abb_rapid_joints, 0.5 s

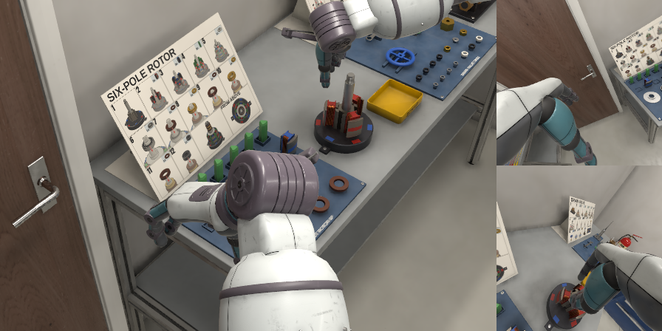R joints 139 52 -117 105 70 -102 125, 727 -391 204, -1 -4 -100, 21 -98 3, 21, tips 22 30 153, 23 87 154, 9 55 93. L joints 122 75 -59 122 -96 95 -135, 583 356 437, 0 0 -100, -100 0 0, 119, tips 21 14 152, 30 -130 154, 6 -130 154. Torso joints 450. Camera 219 852 1242, 36 -60 -72, -86 -51 0
T_ROB_R: MoveAbsJ [139.2,52.4,-117.1,104.6,70.4,-102.2,124.9], vmax, fine, tool0;
T_ROB_R: g_MoveTo 20.5;
T_ROB_R: Set_thumb [21.7,29.7,153.1];
T_ROB_R: Set_index [22.5,86.6,154.5];
T_ROB_R: Set_middle [8.9,54.7,92.8];
T_ROB_L: MoveAbsJ [121.9,74.6,-58.7,122.3,-96.1,95.2,-134.8], vmax, fine, tool0;
T_ROB_L: g_MoveTo 119.0;
T_ROB_L: Set_thumb [21.4,13.5,151.9];
T_ROB_L: Set_index [29.9,-129.6,153.6];
T_ROB_L: Set_middle [5.8,-130.1,154.5];
Set_torso [449.8];

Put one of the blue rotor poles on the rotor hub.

T_ROB_R: MoveAbsJ [130.0,38.9,-114.4,96.4,76.2,-103.9,152.2], vmax, fine, tool0;
T_ROB_R: Set_thumb [21.6,29.3,153.1];
T_ROB_R: Set_index [22.4,86.8,154.3];
T_ROB_R: Set_middle [8.9,54.3,92.2];
T_ROB_L: MoveAbsJ [122.0,74.6,-58.6,122.3,-96.1,95.2,-134.8], vmax, fine, tool0;
